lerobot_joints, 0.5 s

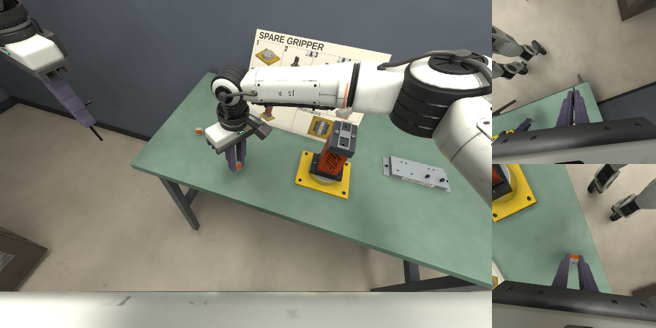R joints 87 3 -102 71 -90 77 30, 487 28 878, 1 0 -100, -63 78 0, 19. L joints 116 58 -109 92 -76 92 -1, 480 349 1056, 0 0 -100, 55 83 0, 4. Torso joints 400. Base. Head 0 54. Camera 143 0 1359, 58 0 -81, 0 -100 0
{"right_j1.pos": 86.7, "right_j2.pos": 3.0, "right_j3.pos": -102.2, "right_j4.pos": 71.5, "right_j5.pos": -89.6, "right_j6.pos": 76.9, "right_j7.pos": 29.9, "right_grip.pos": 15, "left_j1.pos": 115.6, "left_j2.pos": 57.7, "left_j3.pos": -109.2, "left_j4.pos": 91.9, "left_j5.pos": -76.3, "left_j6.pos": 92.4, "left_j7.pos": -1.3, "left_grip.pos": 3, "t1.pos": 400.5, "forward.pos": 0.0, "left.pos": 0.0, "turn_left.pos": 0.0, "pan.pos": 0.1, "tilt.pos": 54.4}

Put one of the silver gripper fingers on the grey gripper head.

{"right_j1.pos": 93.2, "right_j2.pos": 18.5, "right_j3.pos": -98.9, "right_j4.pos": 85.7, "right_j5.pos": -86.4, "right_j6.pos": 82.2, "right_j7.pos": -9.6, "right_grip.pos": 0, "left_j1.pos": 115.6, "left_j2.pos": 57.6, "left_j3.pos": -109.2, "left_j4.pos": 91.9, "left_j5.pos": -76.4, "left_j6.pos": 92.4, "left_j7.pos": -1.2, "left_grip.pos": 0, "t1.pos": 400.5, "forward.pos": 0.0, "left.pos": 0.0, "turn_left.pos": 0.0, "pan.pos": 0.1, "tilt.pos": 54.3}
